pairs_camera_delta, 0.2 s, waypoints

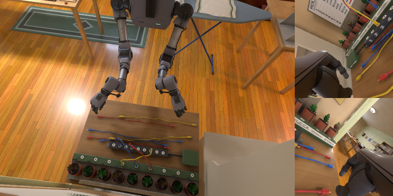R -333 84 1167, -31 61 73, -54 51 -66, 11, tips 15 29 124, 22 65 126, 5 44 74, -11 40 66, -27 38 60. L 211 99 1117, 41 61 68, -4 -73 68, 11, tips 15 -28 124, 22 -65 126, 5 -43 74, -11 -40 66, -27 -38 59. Base. Camera 1158, 3 -48 -87

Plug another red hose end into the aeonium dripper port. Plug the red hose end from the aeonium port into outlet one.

R: position x=+0 y=+18 z=+19 rotation rx=+14.8 ry=-28.2 rz=-1.5 grip=-1 thumb thumb_x=+0 thumb_y=+0 thumb_z=+0 index index_x=+0 index_y=-1 index_z=-1 middle middle_x=+0 middle_y=+0 middle_z=-1 ring ring_x=+0 ring_y=+0 ring_z=+0 little little_x=+0 little_y=+0 little_z=-1 | L: position x=-26 y=+57 z=+37 rotation rx=+1.5 ry=+16.1 rz=-2.1 grip=-1 thumb thumb_x=+0 thumb_y=-1 thumb_z=+0 index index_x=-1 index_y=+2 index_z=+0 middle middle_x=+0 middle_y=+0 middle_z=+0 ring ring_x=+0 ring_y=+0 ring_z=+0 little little_x=+0 little_y=+0 little_z=+0 | base forward=-1 left=-1 turn_left=+0.0
